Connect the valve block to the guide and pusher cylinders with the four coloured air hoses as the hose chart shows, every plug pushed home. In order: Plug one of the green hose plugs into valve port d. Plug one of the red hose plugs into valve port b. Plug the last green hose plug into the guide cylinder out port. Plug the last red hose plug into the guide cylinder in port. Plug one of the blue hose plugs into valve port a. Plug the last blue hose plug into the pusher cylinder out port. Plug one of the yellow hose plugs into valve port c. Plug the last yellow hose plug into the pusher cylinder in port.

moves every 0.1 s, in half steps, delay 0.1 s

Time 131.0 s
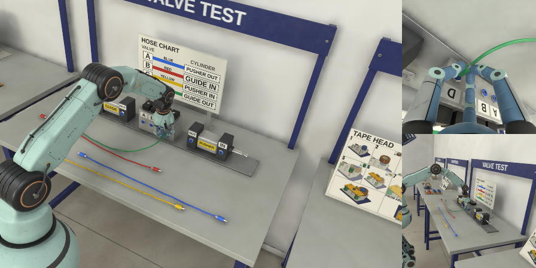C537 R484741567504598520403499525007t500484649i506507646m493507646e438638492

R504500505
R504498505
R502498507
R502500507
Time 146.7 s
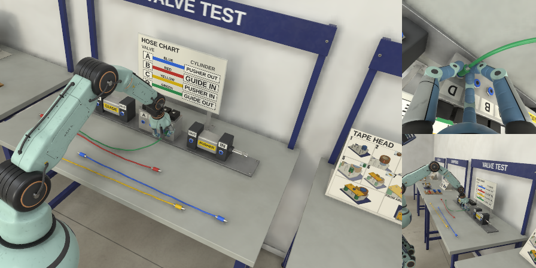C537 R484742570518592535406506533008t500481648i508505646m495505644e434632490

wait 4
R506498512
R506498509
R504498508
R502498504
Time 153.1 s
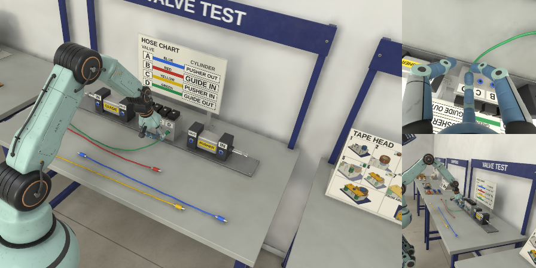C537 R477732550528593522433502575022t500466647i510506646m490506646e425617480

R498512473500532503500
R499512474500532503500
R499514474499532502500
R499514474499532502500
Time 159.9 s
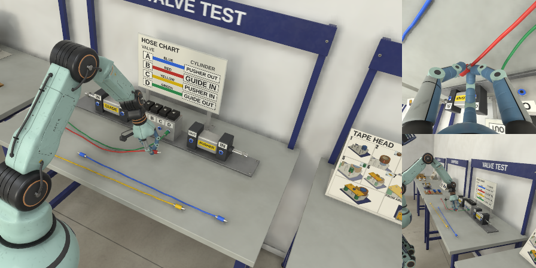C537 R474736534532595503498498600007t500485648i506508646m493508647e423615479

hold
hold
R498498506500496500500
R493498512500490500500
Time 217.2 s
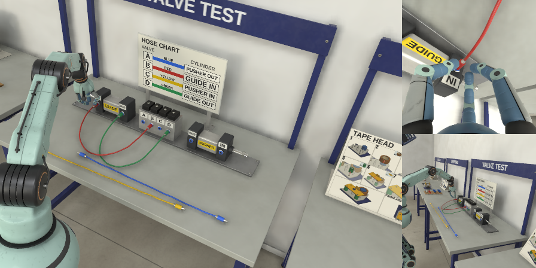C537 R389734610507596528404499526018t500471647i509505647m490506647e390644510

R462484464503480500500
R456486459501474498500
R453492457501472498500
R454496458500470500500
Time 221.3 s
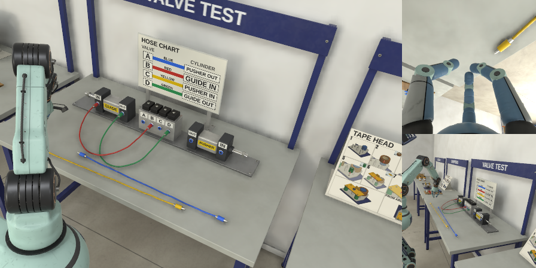C537 R352736558472596509466499406018t500471647i509505647m490506647e394623486

B500466500
B500464500
B500463499
B500463499
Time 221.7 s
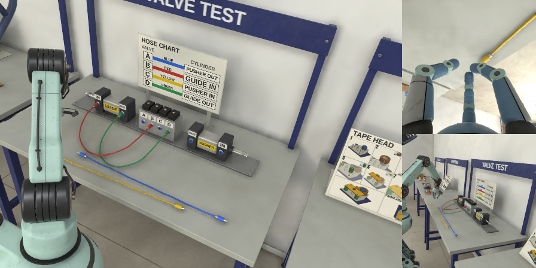C537 R366736551472596509466499406018t500471647i509505647m490506647e408623479

B500463500
B500463500
B500464500
B500466499
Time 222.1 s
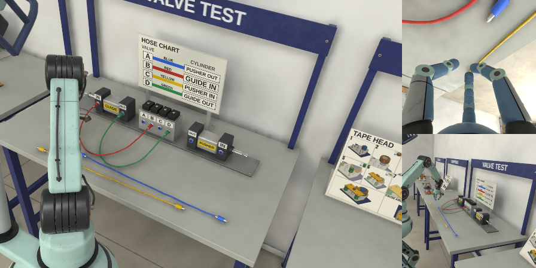C537 R381736544472596509466499406018t500471647i509505647m490506647e422623472

B500468499
B500471500
B500474500
B500477500
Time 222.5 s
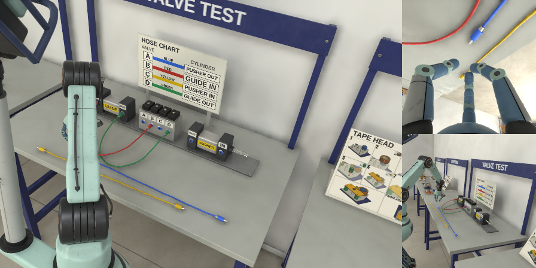C537 R393736537472596509466499406018t500471647i509505647m490506647e434623465

B500480500
B500484500
B500489500
B500493500
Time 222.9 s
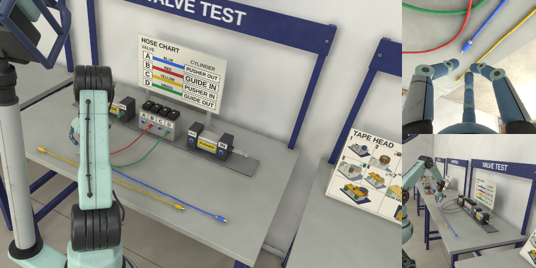C537 R400736533472596510466499406018t500471647i509505647m490506647e440623462

hold
hold
hold
hold
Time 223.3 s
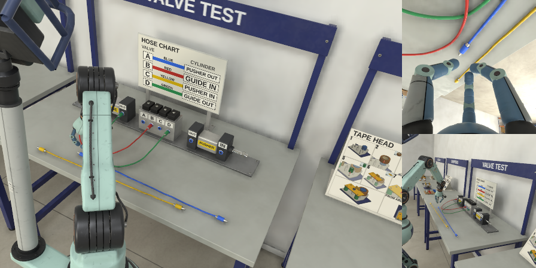C537 R401736533472596509466499406018t500471647i509505647m490506647e441623462

hold
R500506500
R499514502
R498524503500498500500
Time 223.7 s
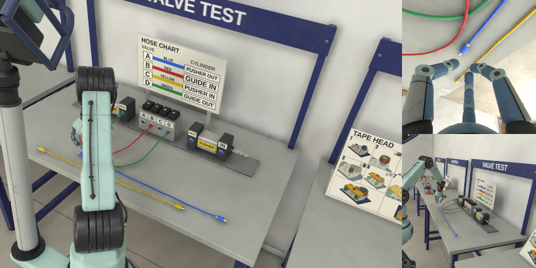C537 R401737533472596509466499406018t500471647i509505647m490506647e441624462

R499530504
R499536504500498500500
R498538503500496500500
R499534504
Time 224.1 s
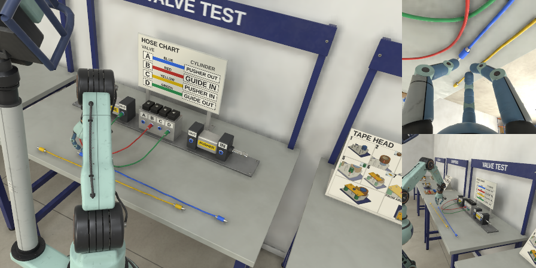C537 R401744534472596509467499405018t500471647i509505647m490506647e440628466

R499528504
R499520504
R499514502500498500500
R500508500
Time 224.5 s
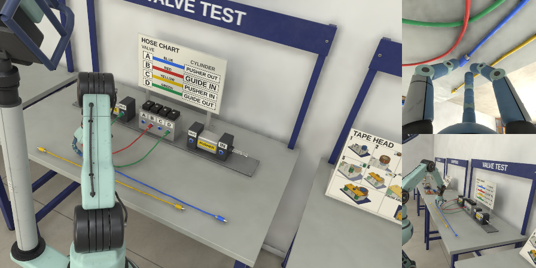C537 R401749535472596508469499405018t500471647i509505647m490506647e439631468

hold
hold
R500504500
R500508500
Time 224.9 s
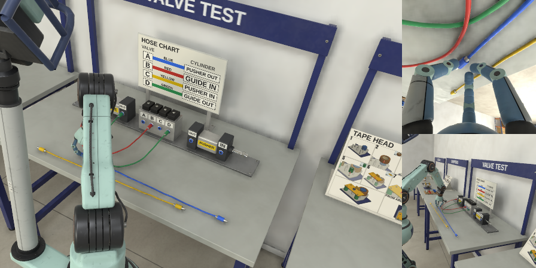C537 R401750535472596508469499405018t500471647i509505647m490506647e439632469

R502510501
R502512501
R502514501
R502512501
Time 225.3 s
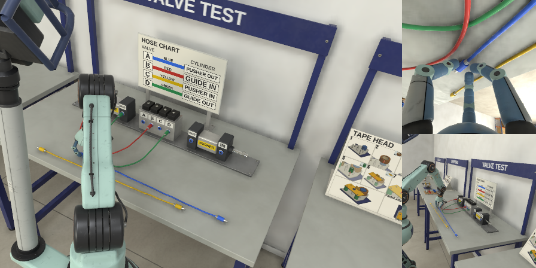C537 R401753535472596508469499405018t500471647i509505647m490506647e439633470

R502510501
R500506500
R500502500
Ri500499500
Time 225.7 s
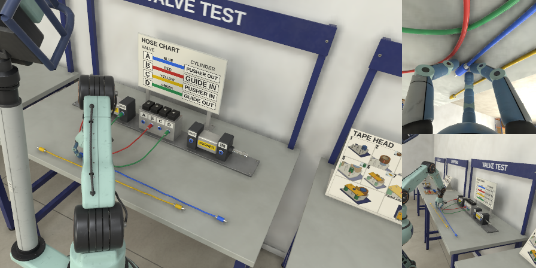C537 R401754535472596508469499405018t500471647i508505647m490506647e439634470

hold
Ri500499499
Rt500510500i495497497m506496497
Rt500512501
Rt500512500
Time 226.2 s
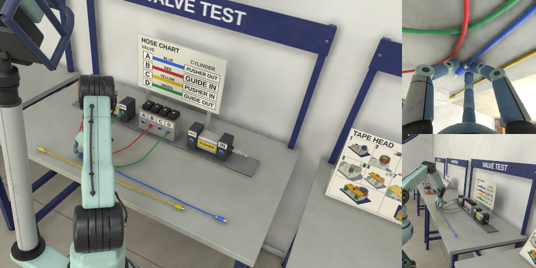C537 R401754535472596508469499405011t500476647i506503645m492504646e439634470

Rt500513500
R500502500t500514498i495497497
Rt500516496i493495495
Rt500522492i491491494m507493497
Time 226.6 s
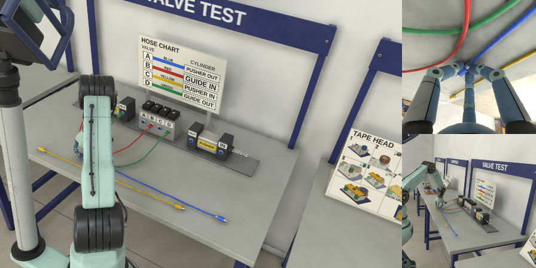C537 R401754535472596509469499405008t500482650i506506646m492507646e439634470

Rt500526487i490488492m510489494
Rt500526485i490485491m510486493
hold
hold
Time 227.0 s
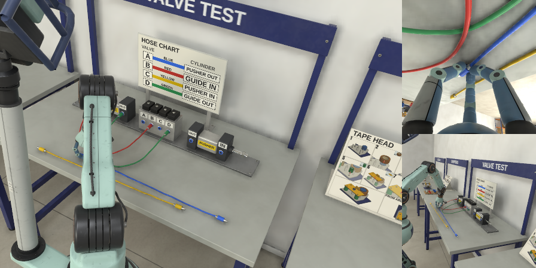C537 R401754535472596509469499405007t500485649i505507646m493508647e439634470

Rt500504497i499493498m505492496
Rt500507495i498489496m507487493
R498502499t500510492i497486494m508484491
R498494499t500516490i495484492m510482490
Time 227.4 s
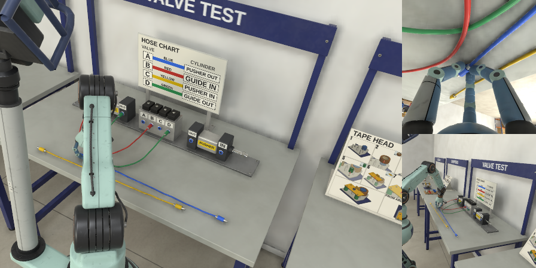C537 R401754535472596508469499405007t500482649i505506646m493507647e439634470

R498482499t500523487i493483491m510482489
R500466497t500525487i492484491
R502454497
R504446498500502500500
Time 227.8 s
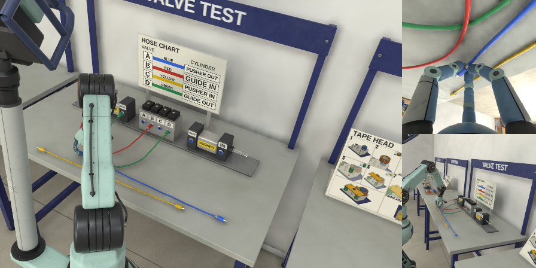C537 R401749535472596508469499405007t500480648i506502645m493504646e440630467

R508442499
R513442502500504500500
R518442503500508500500
R522442504498510499500
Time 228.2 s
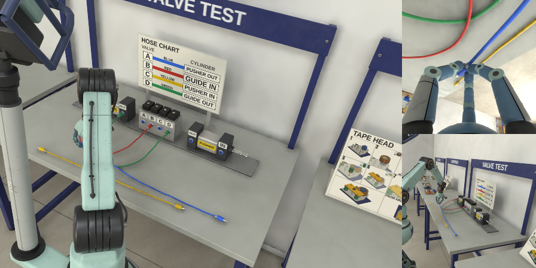C537 R403736535472596510467500406007t500480648i506502645m493504646e442623462

R524444505498512499500
R530446507498514499500
R536452509498518499500
R540472513500524500500
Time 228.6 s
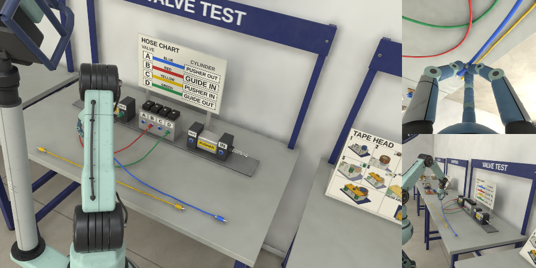C537 R409724536474596512457499410007t500480648i506502645m493504646e446617457

R542490517500526500500
R540498520498528499500
R538500523498528499500
R536504522501528498500
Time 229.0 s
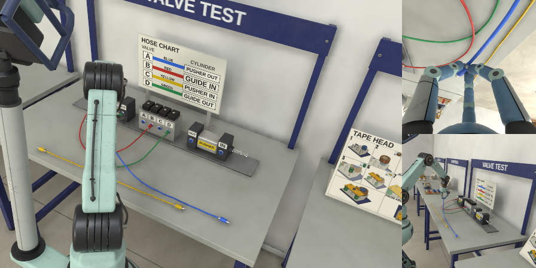C537 R418721540477596516440499420007t500480648i506502645m493504646e449617457

R536504522501528498500
R535504524500528500500
R532502524500528500500
R529502525501528498500
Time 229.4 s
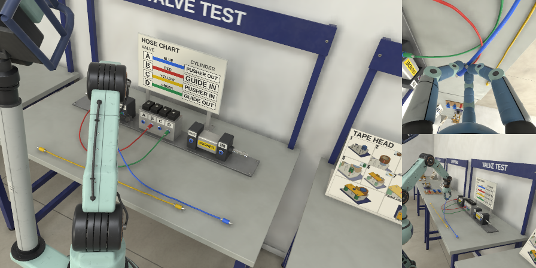C537 R425722545480596520426499433007t500480648i506502645m493504646e450618458

R528502526501528498500
R528502526500528500500
R528502526500528500500
R524506525500528500500
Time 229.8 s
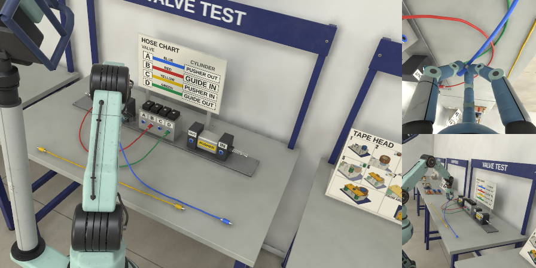C537 R432722551486596524412499453007t500480648i506502645m493504646e452621461

R522508524501528498500
R520512523501528498500
R519514522500528500500
R519518522500528500500
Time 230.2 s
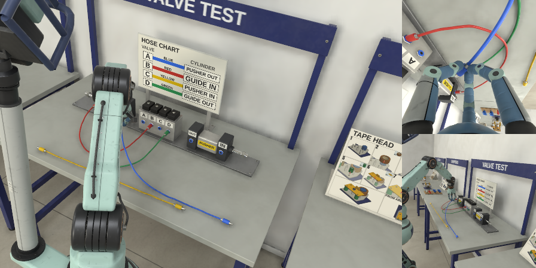C537 R437725557492596527404499473007t500480648i506502645m493504646e452624464

R516520522501528498500
R516524522503528500500
R518524523502528501500
R518526526500528500500
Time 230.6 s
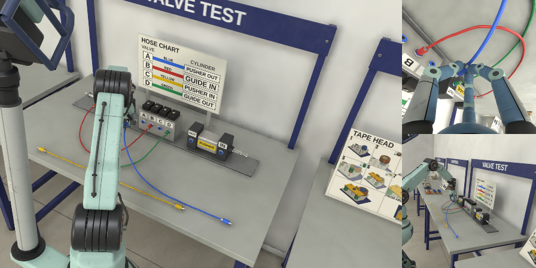C537 R441729562498596529400499494007t500480648i506502645m493504646e452629468

R518528529500528500500
R520528533500526500500
R522528537501526498500
R521528536501524498500
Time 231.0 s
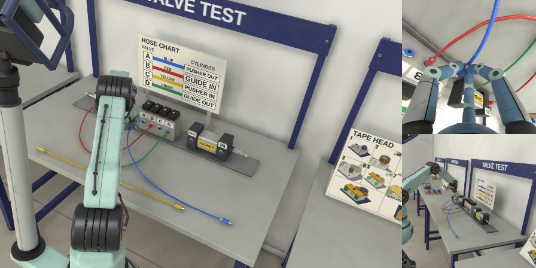C537 R446735569503596528401499515007t500480648i506502645m493504646e451638474

R517524530500518500500
R513518522500512500500
R510512517503508500500
hold
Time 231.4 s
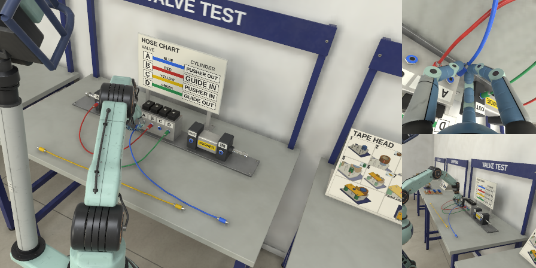C537 R449740575507596527404499527007t500480648i506502645m493504646e452646478

R500502503500502500500
hold
hold
R500498503
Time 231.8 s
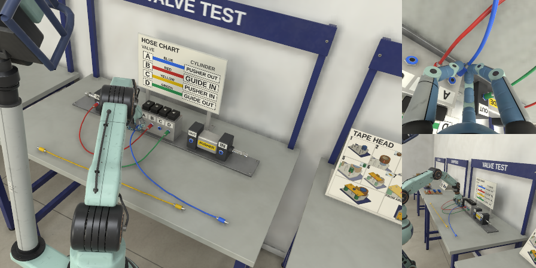C537 R449741576507596527404499528007t500480648i506502645m493504646e451646479

R501498506
R502500507
R503502510
R503500512
